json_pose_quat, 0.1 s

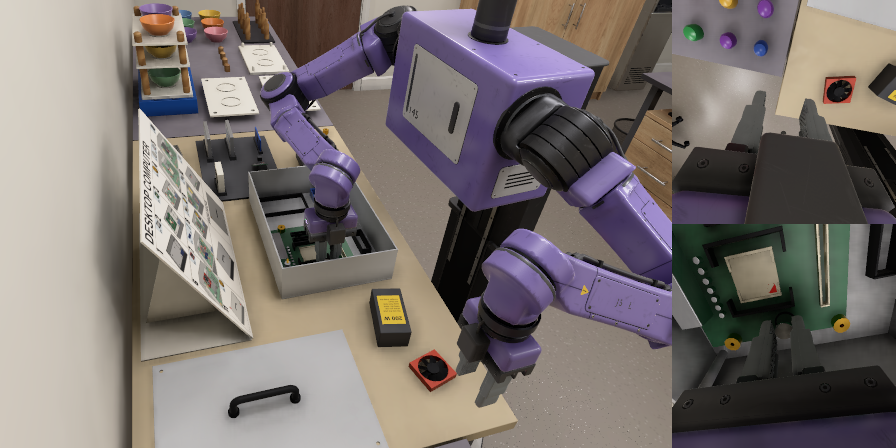R 320 6 43, -1 0 -100, -100 9 1, 19. L 280 420 170, 0 0 -100, -7 -100 0, 40. Base. Camera 652 685 740, -35 -70 -62, -92 39 8
{"right": {"position": [0.320, 0.006, 0.043], "rotation": [0.003, 0.673, -0.739, -0.002], "gripper": 0.019}, "left": {"position": [0.280, 0.420, 0.170], "rotation": [0.001, 0.999, -0.034, 0.001], "gripper": 0.040}, "base": [0.000, 0.000, 0.000]}

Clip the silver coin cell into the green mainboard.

{"right": {"position": [0.319, 0.006, 0.028], "gripper": 0.018}, "left": {"rotation": [0.001, 0.999, -0.035, 0.001]}}
